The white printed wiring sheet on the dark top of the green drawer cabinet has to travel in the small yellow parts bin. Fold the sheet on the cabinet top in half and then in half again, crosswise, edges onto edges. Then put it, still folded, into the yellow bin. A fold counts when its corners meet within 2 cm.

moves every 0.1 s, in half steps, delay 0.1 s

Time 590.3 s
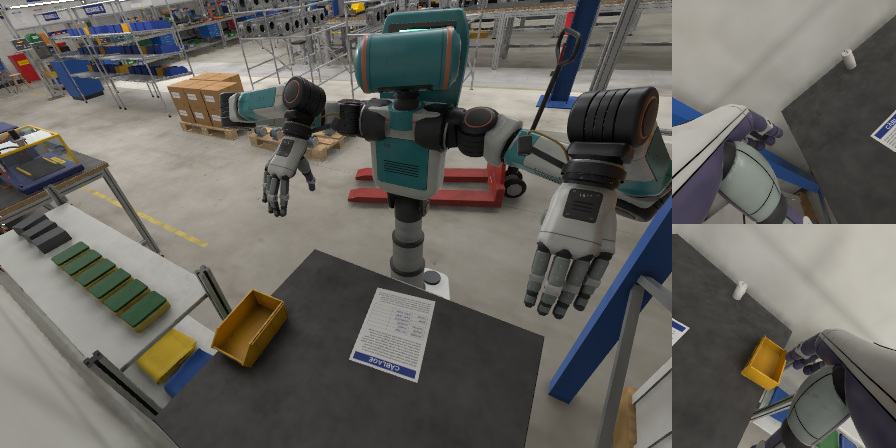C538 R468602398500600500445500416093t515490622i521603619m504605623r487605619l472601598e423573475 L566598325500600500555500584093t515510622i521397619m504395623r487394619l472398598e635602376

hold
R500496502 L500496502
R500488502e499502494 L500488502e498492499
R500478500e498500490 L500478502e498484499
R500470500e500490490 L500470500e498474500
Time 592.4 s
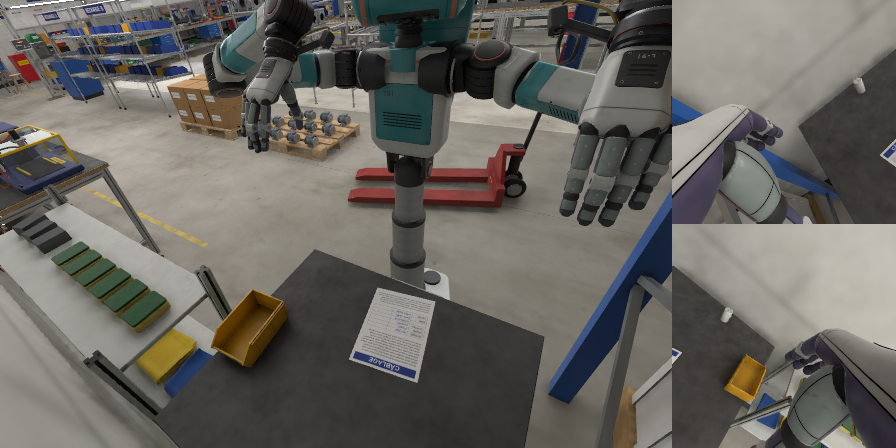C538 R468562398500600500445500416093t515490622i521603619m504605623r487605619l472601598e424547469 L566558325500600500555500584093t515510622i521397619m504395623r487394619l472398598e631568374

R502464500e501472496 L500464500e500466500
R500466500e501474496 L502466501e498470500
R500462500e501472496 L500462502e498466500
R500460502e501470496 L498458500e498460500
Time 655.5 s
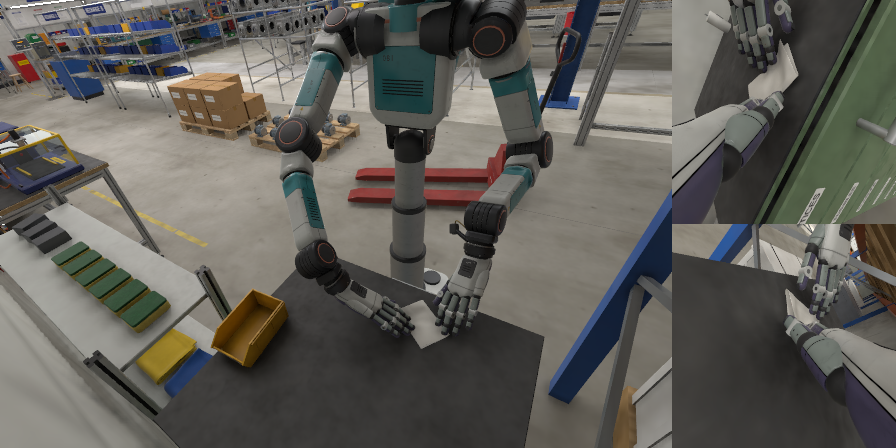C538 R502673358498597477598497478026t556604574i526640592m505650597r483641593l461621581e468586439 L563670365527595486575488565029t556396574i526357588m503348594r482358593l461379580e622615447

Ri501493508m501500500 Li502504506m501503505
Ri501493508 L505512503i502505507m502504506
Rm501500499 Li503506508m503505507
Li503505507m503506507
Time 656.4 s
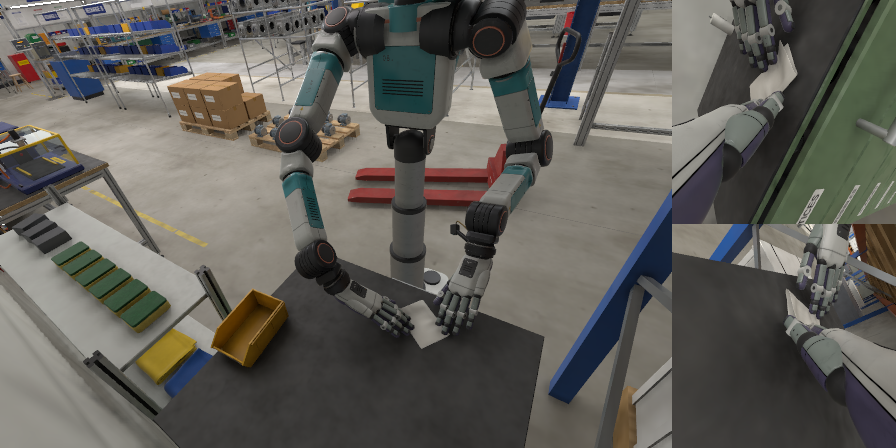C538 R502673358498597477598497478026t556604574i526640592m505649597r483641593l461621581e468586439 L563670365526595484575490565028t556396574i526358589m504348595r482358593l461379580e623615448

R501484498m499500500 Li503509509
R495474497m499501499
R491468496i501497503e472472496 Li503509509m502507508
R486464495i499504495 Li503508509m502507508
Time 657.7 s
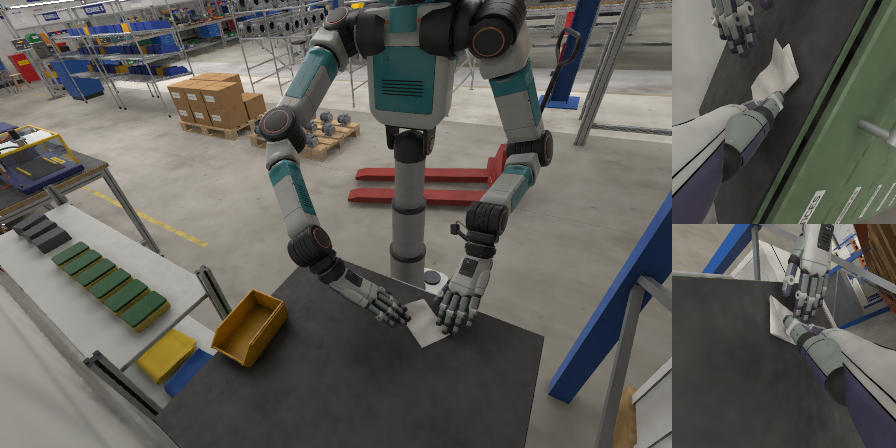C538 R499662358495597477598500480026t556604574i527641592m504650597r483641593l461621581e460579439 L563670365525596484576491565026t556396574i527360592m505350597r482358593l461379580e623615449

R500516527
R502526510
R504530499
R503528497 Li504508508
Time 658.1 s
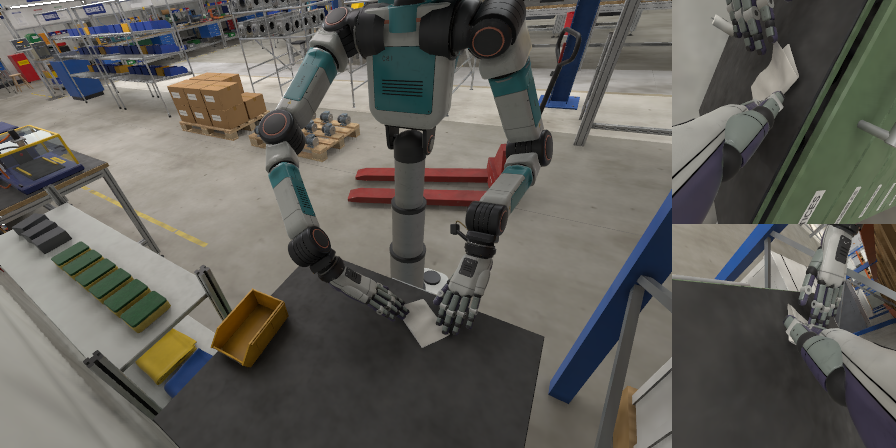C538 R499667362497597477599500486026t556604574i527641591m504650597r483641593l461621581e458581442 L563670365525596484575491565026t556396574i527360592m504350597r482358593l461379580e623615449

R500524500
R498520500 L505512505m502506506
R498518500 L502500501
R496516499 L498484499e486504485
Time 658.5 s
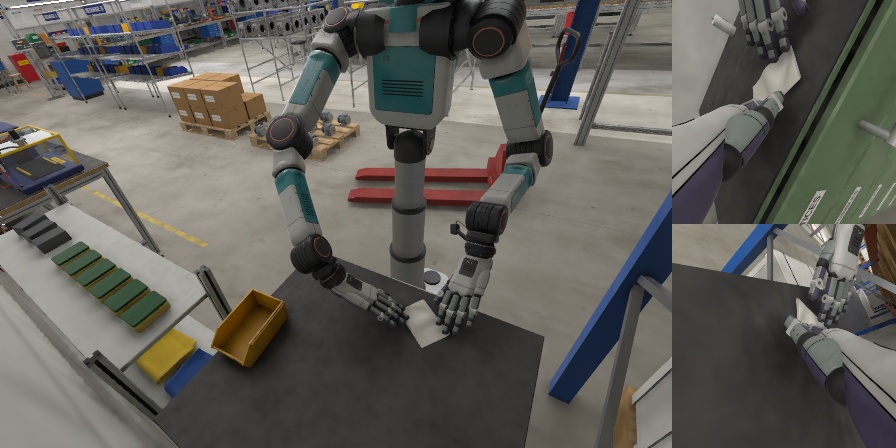C538 R499672362497597477599500486027t556604574i527641591m504650596r483641593l461621581e463585442 L563669365525595485575490565025t556396574i528362594m505352599r482358593l461379580e623615448

R496510501 L498472499m501504504e490504486
L497466503i501503503m500501501
Ri500498502m501498503 L486474528i498497497m499497497
L476488557i497494494m498495495
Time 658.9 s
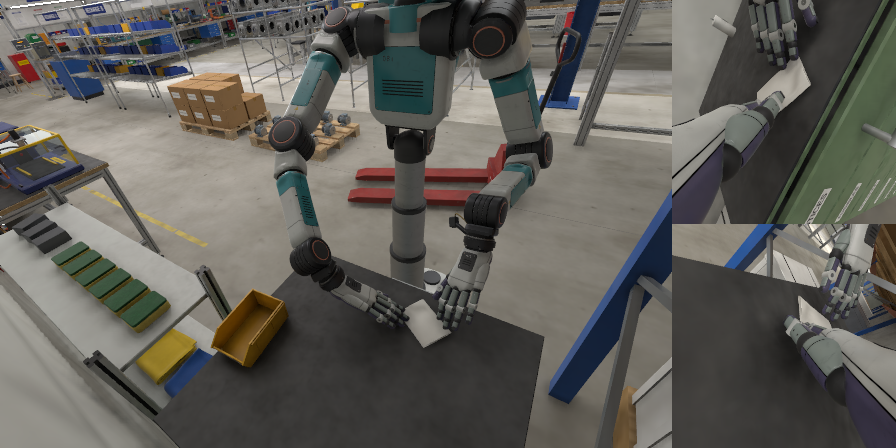C538 R499673362498597477599499486028t556604574i527643589m504651595r483641593l461621581e464586442 L562663366528595487575487565020t556396574i530367600m506356603r482358593l461379580e622615447

Ri500496504m501497504 L470502575500498500500i497494494
Ri500496505 L472512572500494500500i498496496m499497497
R498506500i500496505m501497503 L484524545
R498506500i500496505m501497504 L498534517
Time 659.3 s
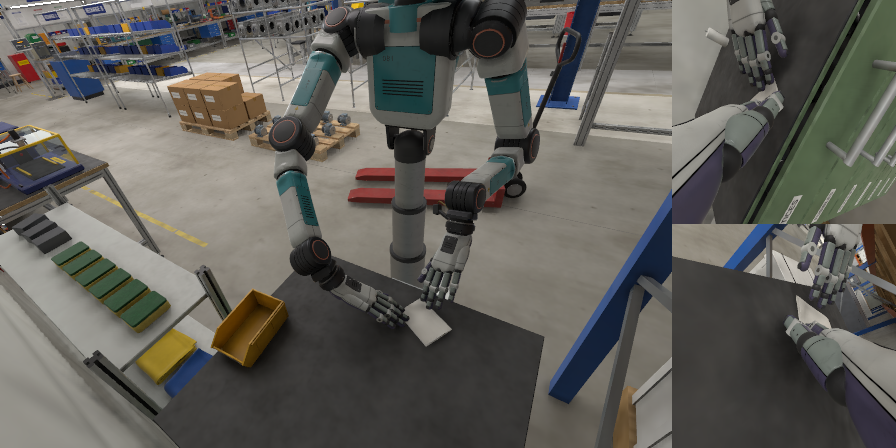C538 R499673362498597477599498486027t556604574i526641590m504651596r483641593l461621581e464586442 L556665380528595487573487567026t556396574i527360593m504351598r482358593l461379580e619616458

Rm502496504 L506536507
Ri500495506 L510530506
Ri501495506m502496504 L512526509
L510524508i502503504
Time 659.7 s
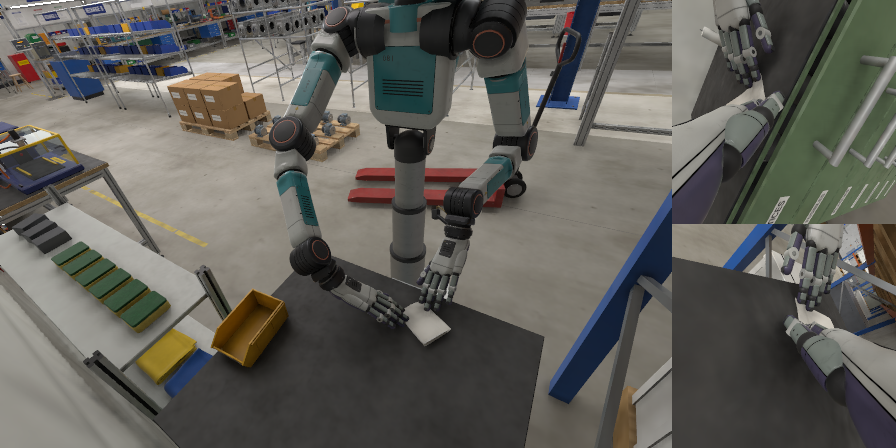C538 R499673362499597476599498486026t556604574i526641591m504650597r483641593l461621581e464586442 L557670382527595486574489567030t556396574i525356588m503347593r482358593l461379580e619615462

R498508500501498504500 L507520504i503505506m502505506
L507516504506500492500i504507509m503506508
Li505508510m503508510
Rm502497504 Li505509512m504509511
Li505510512m504510512
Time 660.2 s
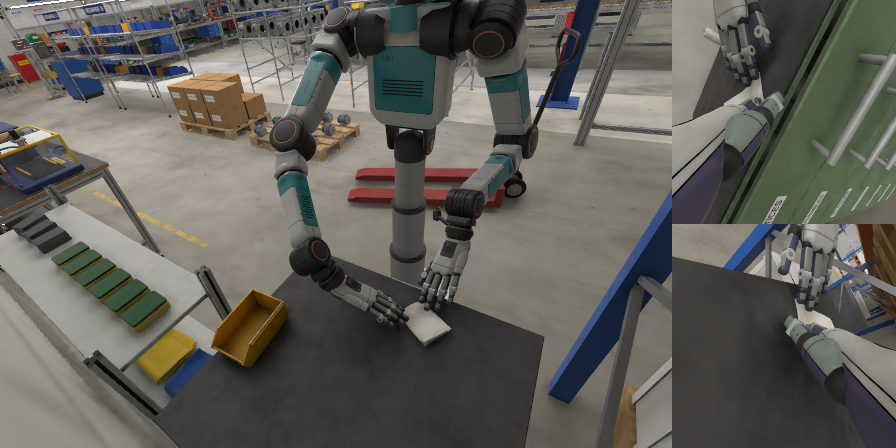C538 R499673362499597477599497486026t556604574i526640592m504650597r483641593l461621581e464586442 L557671382525596485574491567031t556396574i525355586m503346591r482358593l461379580e620614463

Ri502495506 L507516504i505511513m504511512
Rm503497504 Li505512513m504511513
Li505512513m504511513
Li505512513m504511513
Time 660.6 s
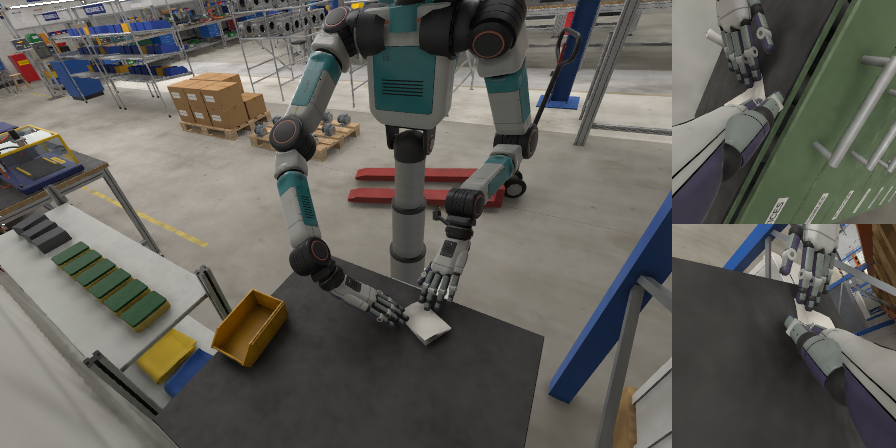C538 R499673362499597476599497486026t556604574i526640592m504650597r483641593l461621581e464586442 L557671382524596484574492567029t556396574i526357589m504348594r482358593l461379580e620614463

Li505513513m503511512
Rm502498502 L510516506i505513514m503512512
L502498501m503512512
R496508501m502497503 L497480497i505513513
L499470496m501509509
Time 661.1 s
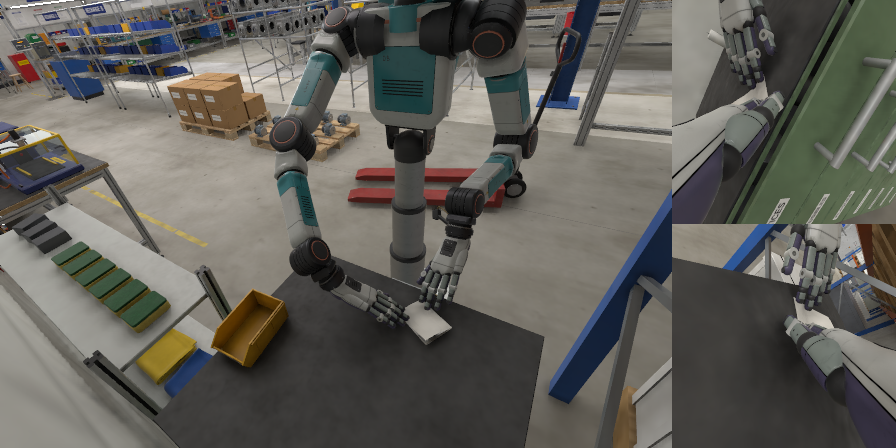C538 R499673362500597477599497486027t556604574i527641591m505650597r483641593l461621581e464586442 L556669382525596484574492567025t556396574i528361593m506352599r482358593l461379580e620615463

R496504499i501494507 L503466493i501506505m500505506
R498494500i500494507m500497503 L510468471i498498498m499497498
R500482500m500497503e481478496 L517478449502498500500i496493494m498493493
R500470498m499500500 L520496444499490504500i496492492m498492491
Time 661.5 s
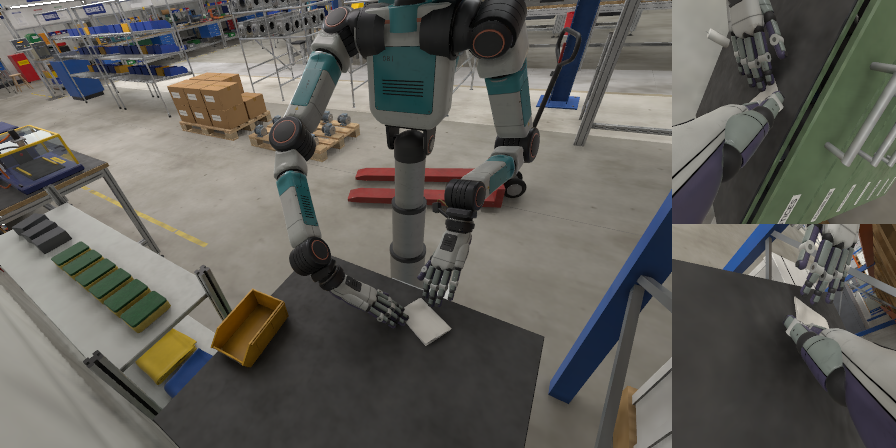C538 R499672362499597477599498487024t556604574i528639594m506648599r483641593l461621581e463586442 L557663379528595487573487567017t555396574i531370602m507359607r482358593l461379580e619616458

R496462493i500500499m499502498 L516508455496484509500i497493493
R493458477i499504495m499503497 L509506477497488507500i499495495m499497496
R493460463 L503500493
R497476470i499503496
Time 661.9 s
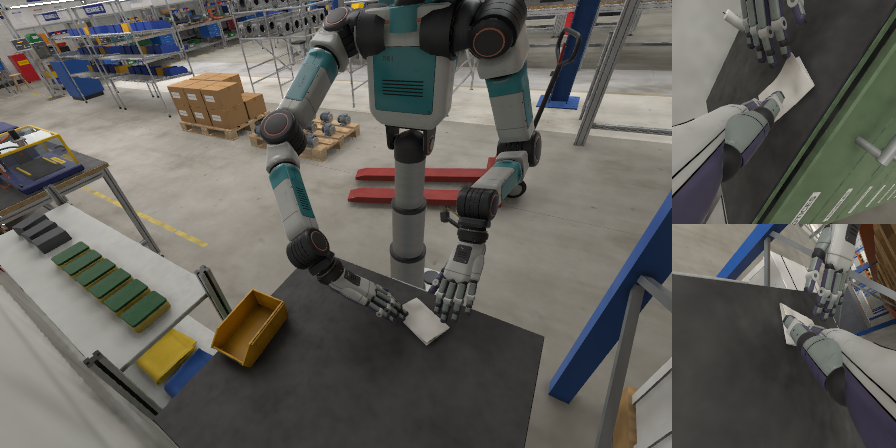C538 R498663359497597477599500486025t556604574i527638595m505649597r483641593l461621581e461579439 L560663369525596489568491573026t555396574i527360593m505351597r482358593l461379580e618616453

Ri500502498
hold
hold
hold
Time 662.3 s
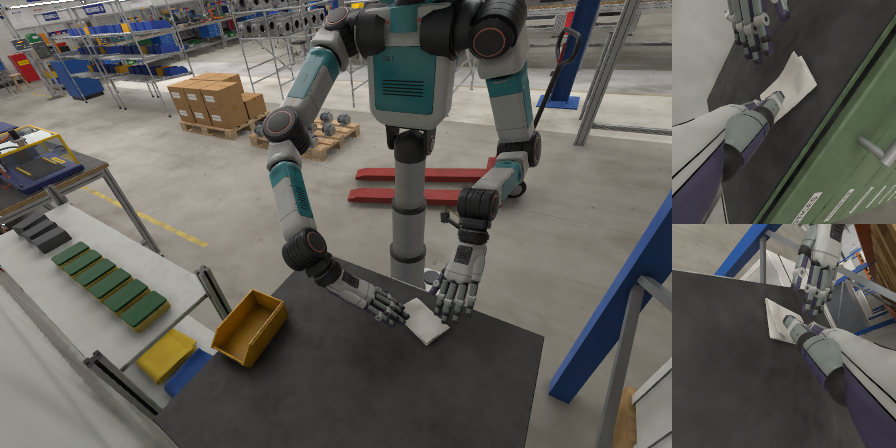C538 R498661356497597477599500487026t556604574i527640592m505650597r483641593l461621581e462579438 L560663369525596489568491573026t555396574i527360592m504351597r482358593l461379580e618616453

R502500500 L484504526
L465508553
L460508565e490498537
L463508560e500494527
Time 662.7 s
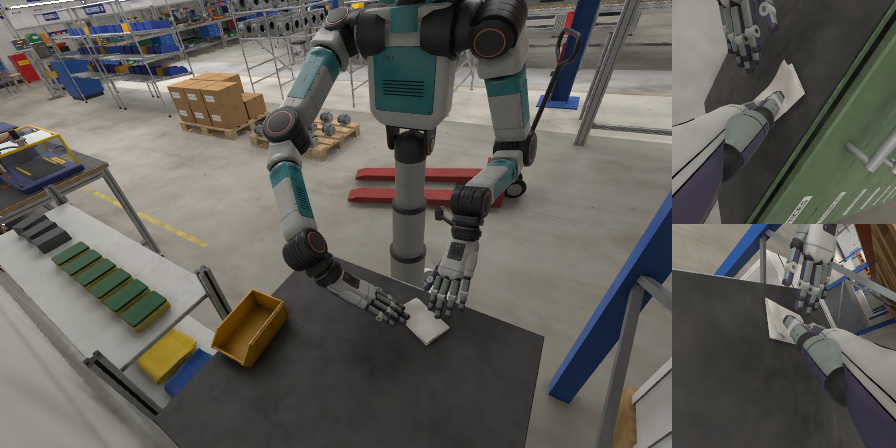C538 R498662356497597477599500487026t556604574i527640592m505650597r483641593l461621581e462579438 L557664375525596489568491573026t555396574i527360592m504351597r482358593l461379580e616617458

L476516539e501496514
L488522519500500500500e505498503
L496522507e505500497
L500520502
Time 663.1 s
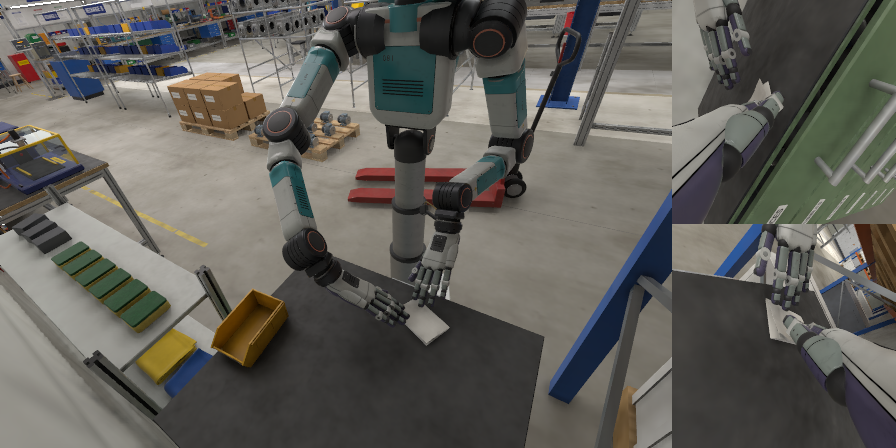C538 R498662356497597477599500487026t556604574i527640592m505650597r483641593l461621581e462579438 L551667384525596488568491573026t555396574i527360592m504351597r482358593l461379580e616616462

L505524505
L509528510
L511528512i501502502
L511528510i502504505m502503505
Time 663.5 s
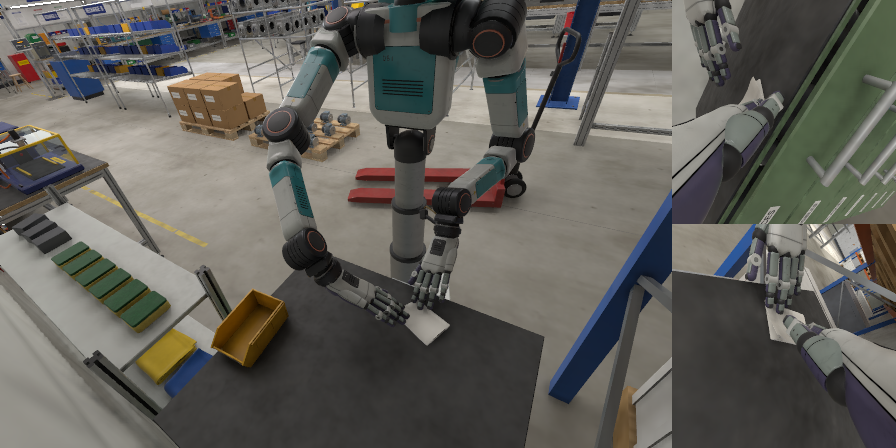C538 R498661356497597477599500487026t556604574i527640592m505650597r483641593l461621581e462579438 L551671385524596487568493573029t555396574i525357588m503348593r482358593l461379580e617615463

Lm503505507
Li504508511m503507510
L505516505i504510512m504509511
Li505511514m504510513
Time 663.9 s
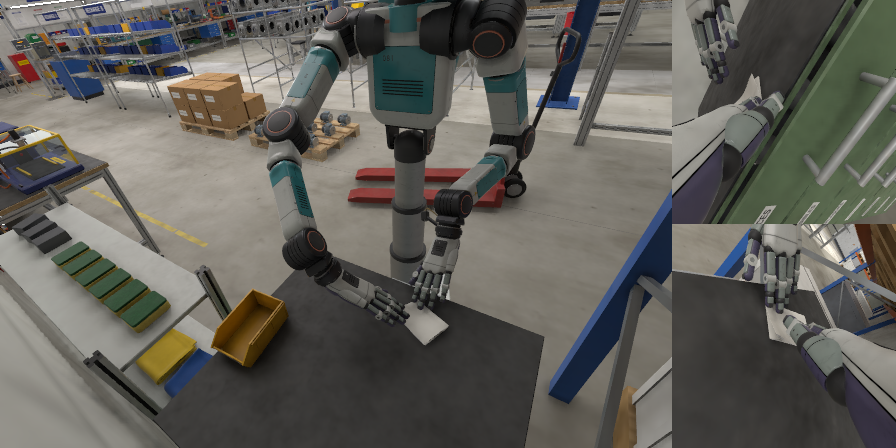C538 R498661356497597477599500487026t556604574i527640592m505650597r483641593l461621581e462579438 L552673385522596485568496573032t555396574i524354584m502345590r482358593l461379580e618615464

Li505512514
Li505513514m505511513
Li505513515m505512514
Li506513515
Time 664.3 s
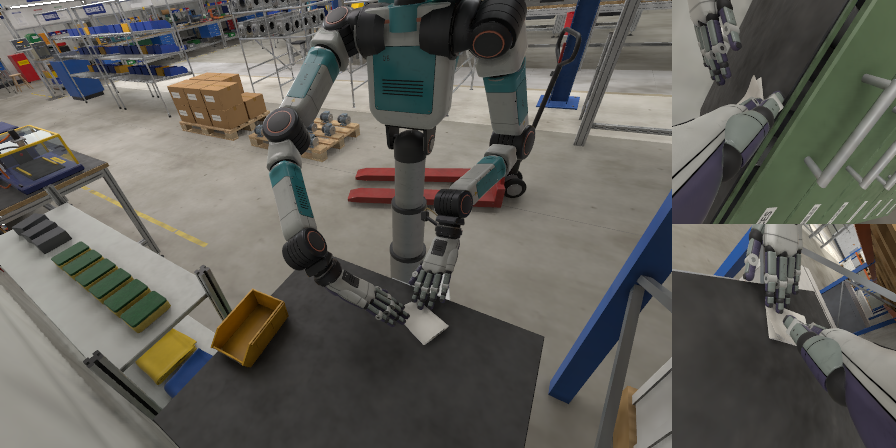C538 R498661356497597477599500487026t556604574i527640592m505650597r483641593l461621581e462579438 L551673385521596484568498573030t555396574i525357587m503347593r482358593l461379580e618615465

L508518508i506513515m504512513
L505510505i506514515m504512513
L502500500i505514514m504512512
L500492498m504511511
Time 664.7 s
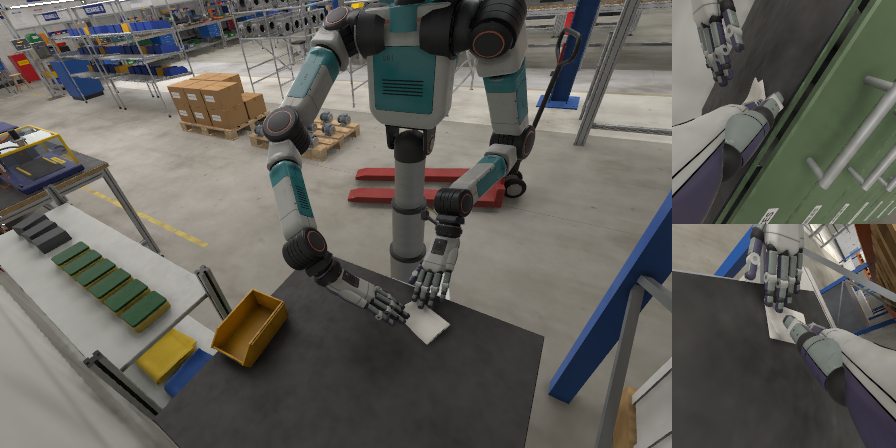C538 R498661356497597477599500487026t556604574i527640592m505650597r483641593l461621581e462579438 L551671384521596484568498573026t555396574i527360593m505351598r482358593l461379580e618615464

L500486498
L502478500i502507506m501505504
L505470497i501503502m500501501
L520472473i499500500m498496496
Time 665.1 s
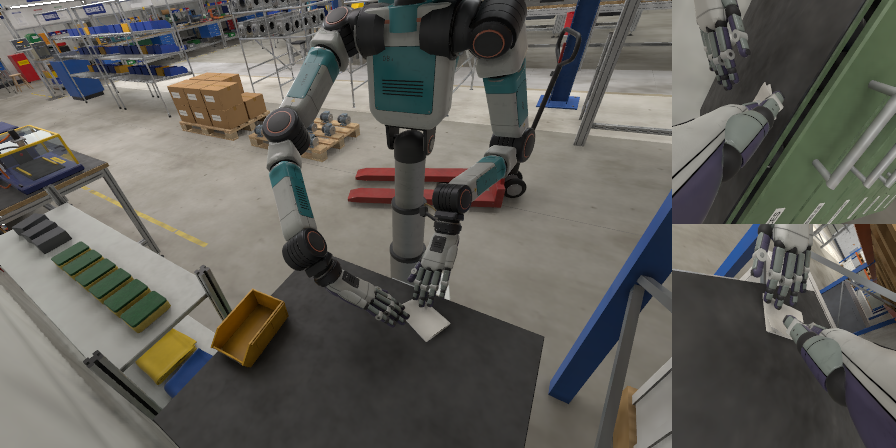C538 R498662356497597477599500487026t556604574i527640592m505650597r483641593l461621581e462579438 L551667384524596487568493573017t555396574i530370602m508360607r482358593l461379580e617616462

L539480448i497492493m497491492
L543494438i497490491m497492492
L537504446i497492492m498495494
L521504468i499496495
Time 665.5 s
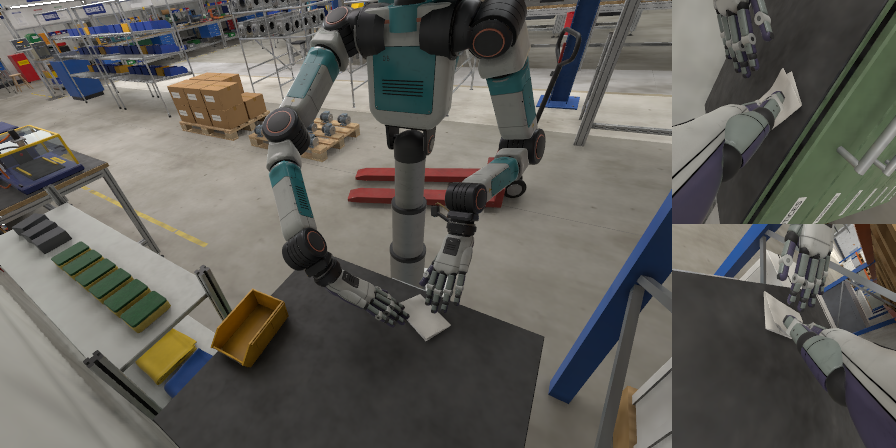C538 R498661356497597477599500487026t556604574i527640592m505650597r483641593l461621581e462579438 L557663375525596488568491573024t556396574i528364597m505352599r482358593l461379580e622615454

Lm500499498
Li500499498m500500499
hold
hold
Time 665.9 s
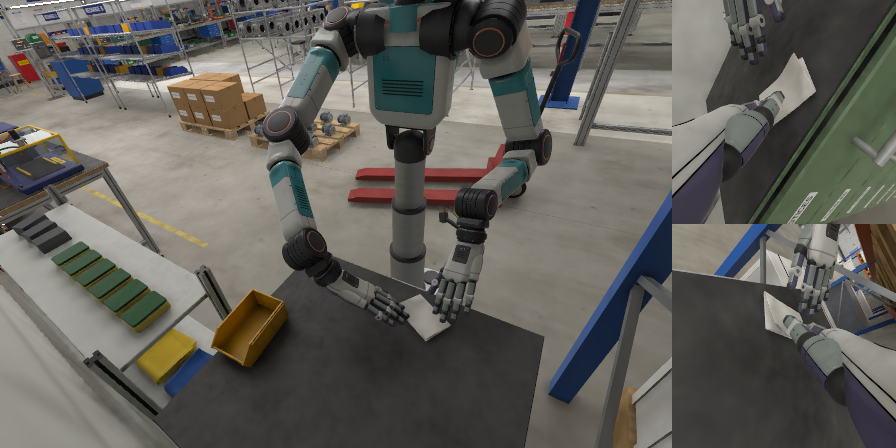C538 R498661356497597477599500487026t556604574i527640592m505650597r483641593l461621581e462579438 L560664371525596488568491573027t555396574i527360592m504350597r482358593l461379580e623614451

hold
R502508526500496500500 L480492527501496496500
R505514548500492500500 L460486555504494491500
R501510539 L450482565506492490500
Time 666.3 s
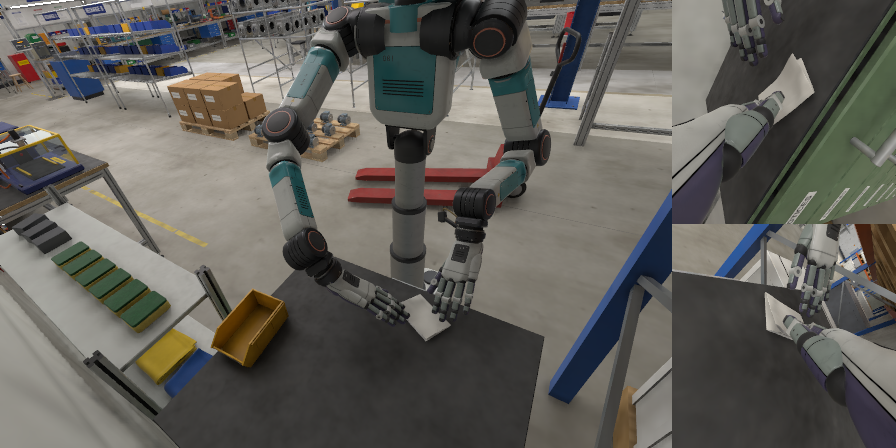C538 R498662358497597477599500488026t556604574i527640592m505650597r483641593l461621581e460579439 L559664373527596489567490574027t555396574i527359592m504350597r482358593l461379580e621615452

L453486561504494491500e459512520
L473508533503496493500e481506507
R503502497 L494528508
R502512500 L500532502
